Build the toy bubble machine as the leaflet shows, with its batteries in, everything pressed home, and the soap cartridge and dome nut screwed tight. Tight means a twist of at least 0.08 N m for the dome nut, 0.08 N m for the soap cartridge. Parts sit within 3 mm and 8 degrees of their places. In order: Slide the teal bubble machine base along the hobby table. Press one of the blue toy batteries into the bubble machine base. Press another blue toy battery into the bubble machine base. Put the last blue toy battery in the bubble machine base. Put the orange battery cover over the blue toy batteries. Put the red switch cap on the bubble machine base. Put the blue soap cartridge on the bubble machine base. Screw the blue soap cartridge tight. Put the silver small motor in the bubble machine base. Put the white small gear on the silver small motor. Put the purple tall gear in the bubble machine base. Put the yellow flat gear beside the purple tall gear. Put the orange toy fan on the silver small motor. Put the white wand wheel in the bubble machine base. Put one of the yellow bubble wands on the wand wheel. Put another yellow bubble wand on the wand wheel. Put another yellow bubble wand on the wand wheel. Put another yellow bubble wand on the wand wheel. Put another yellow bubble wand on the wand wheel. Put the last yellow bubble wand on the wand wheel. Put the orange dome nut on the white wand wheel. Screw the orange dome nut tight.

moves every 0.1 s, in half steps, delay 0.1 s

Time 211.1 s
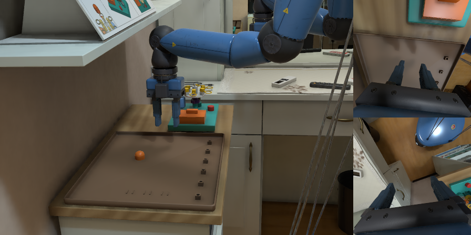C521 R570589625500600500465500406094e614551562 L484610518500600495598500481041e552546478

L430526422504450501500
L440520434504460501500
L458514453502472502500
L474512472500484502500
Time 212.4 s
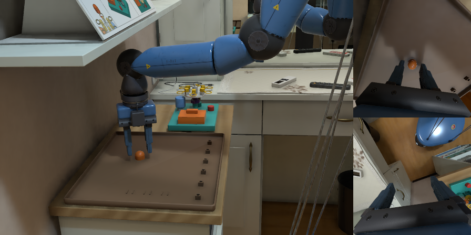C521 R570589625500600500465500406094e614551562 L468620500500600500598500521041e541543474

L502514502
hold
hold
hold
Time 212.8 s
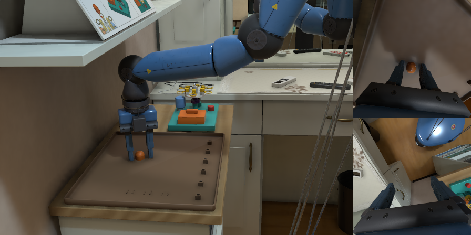C521 R570589625500600500465500406094e614551562 L469623500500600500598500521040e541543474

hold
L500498500
L503488504
L510478510
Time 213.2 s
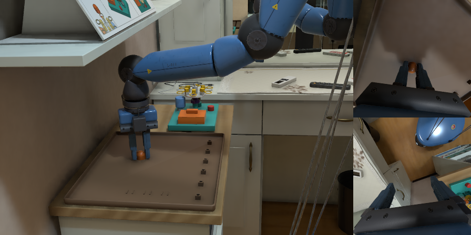C521 R570589625500600500465500406094e614551562 L469623500500600500598500521024e541543474

L527470521
L545468534498500500500
L565462552
L577454568
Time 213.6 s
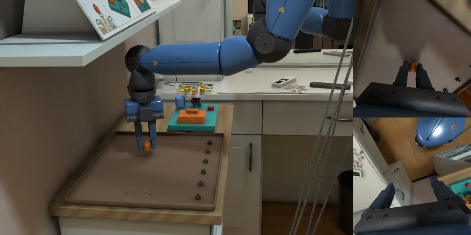C521 R570589625500600500465500406094e614551562 L474617505499600499598501521024e547545474

L579454578
L575458583
L568460588
L562460596
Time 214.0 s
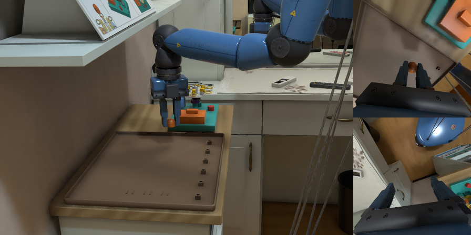C521 R570589625500600500465500406094e614551562 L491607522499600499598501521024e556547476

L551460602
L542460608
L532464612
L527468615
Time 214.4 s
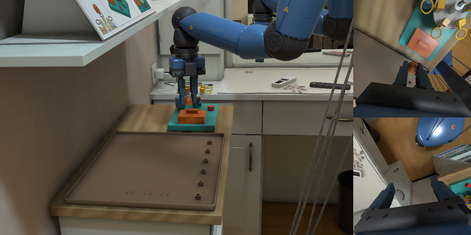C521 R570589625500600500465500406094e614551562 L503597546499600499598501521024e555544489

L520472612
L514476603
L508486582
L503494558
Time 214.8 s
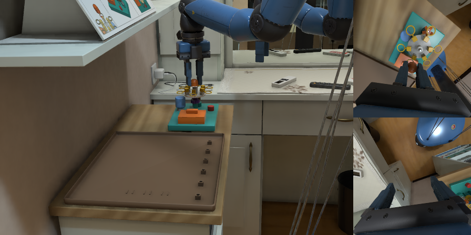C521 R570589625500600500465500406094e614551562 L507592568500600498598501521024e551537502

L501504535
L499510515
L498508502
L498502500
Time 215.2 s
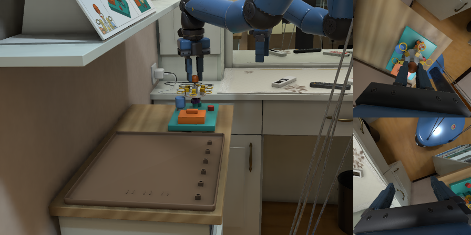C521 R570589625500600500465500406094e615551562 L507593577500600499598501521024e549532509

L500500500502500500500
L500500500
hold
hold
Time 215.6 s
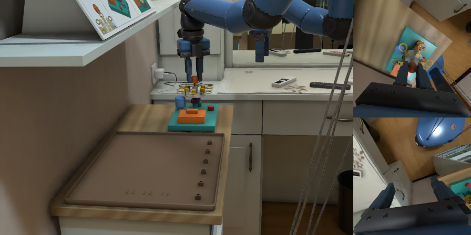C521 R570589625500600500465500406094e614551562 L507594577500600500598500521024e549532509

hold
L500504498500502500500
L499510496
L501514496
L500514498
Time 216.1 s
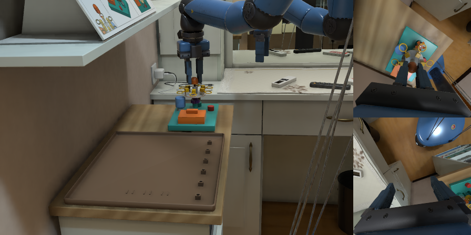C521 R570589625500600500465500406094e614551562 L507595576500600500598500520024e548532508

L498510500
hold
hold
hold
L500506498500548500507
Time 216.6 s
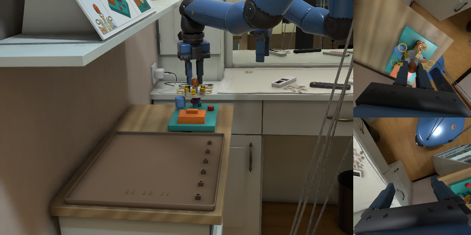C521 R570589625500600500465500406094e615551562 L507596576500600500598500520024e548532508

L500506498500598500500
L500506498500614500500
L500506498500616500500
L500506498500616500507
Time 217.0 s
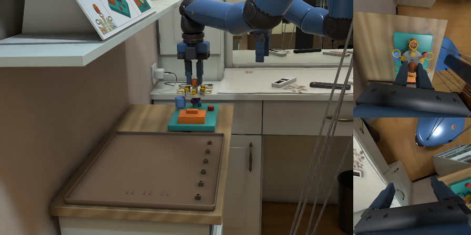C521 R570589625500600500465500406094e614551562 L507596576500600500589500454024e549533508

L500506498500616500500
L500506498500616500500
L500506498500616500500
L499506496498618500500
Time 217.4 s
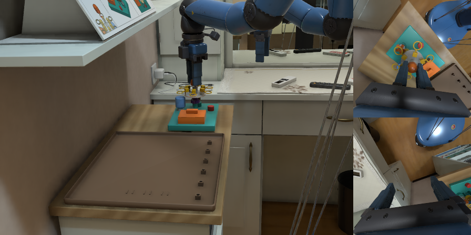C521 R570589625500600500465500406094e614551562 L507596576500600501522501402025e549533508

L499506496498618500500
L499506496498616500500
L499506496498616500500
L499506496498616500500
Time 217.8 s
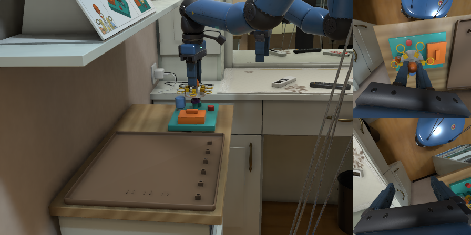C521 R570589625500600500465500406094e614551562 L507596577500600500448500415024e549533508

L499506494498616500500
L499506494498616500500
L499506494498616500500
L499506494498616500500
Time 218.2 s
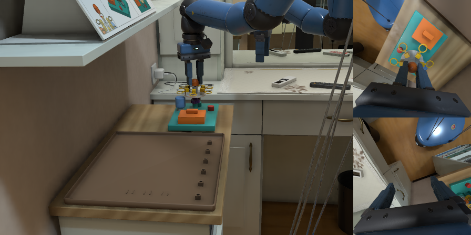C521 R570589625500600500465500406094e615551562 L507596577500600500401500486024e549533508

L499506494498616500500
L499506494498616500500
L499506496498616500500
L499506496498616500500
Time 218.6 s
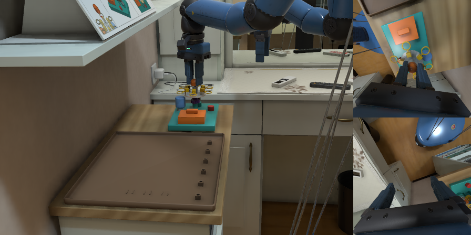C521 R570589625500600500465500406094e614551562 L507596577500600500425500567024e549533508

L499506496498616500500
L499506496498616500500
L499506496498618500500
L499504496500618500500
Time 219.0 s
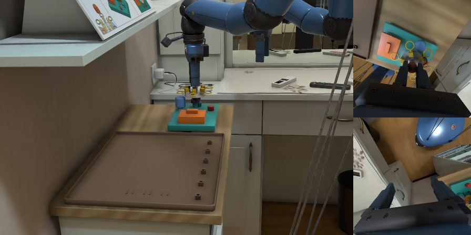C521 R570589625500600500465500406094e614551562 L507596576500600500503500600024e549533508

L500502498500608500514
L500502498498566500510
L500502498498524500500
hold
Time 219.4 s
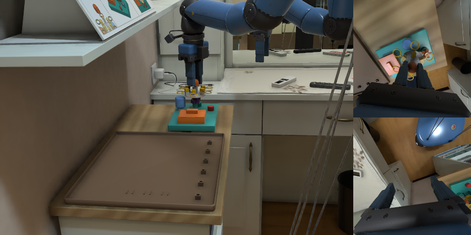C521 R570589625500600500465500406094e614551562 L507596576500600500568500573024e549533508

hold
hold
L500498500500492500500
L500498500500450500500
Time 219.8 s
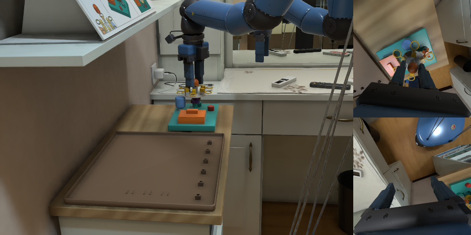C521 R570589625500600500465500406094e614551562 L507596576500600499568501573034e549533508

L500496498500406500500
L502498498500388500500
L502500500500384500500
L500500500500382500500
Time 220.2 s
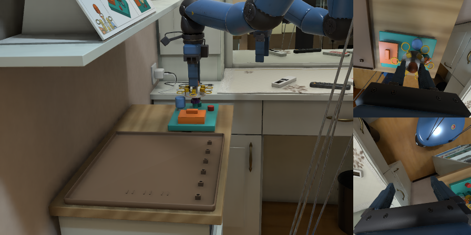C521 R570589625500600500465500406094e614551562 L507596576500600499496501600034e549533508

L500500500500384500500
L500500500500384500500
L500500500500382500500
L500498500500382502500
